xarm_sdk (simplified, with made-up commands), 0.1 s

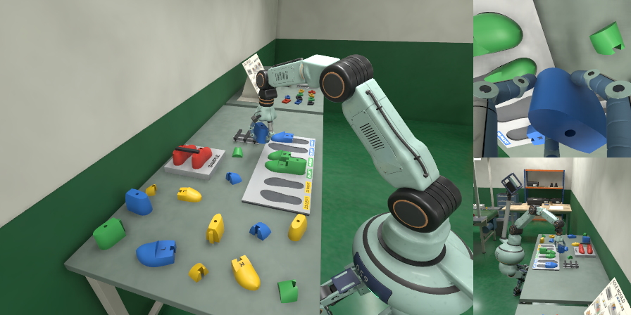R 160 -573 104, 3 0 -100, 12 -99 0, 51, tips 0 -30 145, 31 17 146, -31 17 146. Base. Camera 560 293 598, -25 -81 -54, -95 31 -1
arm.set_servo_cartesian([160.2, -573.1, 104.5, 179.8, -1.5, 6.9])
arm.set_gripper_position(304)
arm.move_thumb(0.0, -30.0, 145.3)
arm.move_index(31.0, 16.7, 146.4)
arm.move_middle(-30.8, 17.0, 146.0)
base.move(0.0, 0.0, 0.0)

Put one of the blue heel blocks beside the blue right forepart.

arm.set_servo_cartesian([156.2, -573.6, 105.3, 179.8, -1.5, 7.9])
arm.set_gripper_position(216)
arm.move_thumb(0.0, -22.4, 143.0)
arm.move_index(9.9, 10.3, 139.4)
arm.move_middle(-10.9, 11.6, 139.1)
base.move(0.1, 0.0, 0.0)
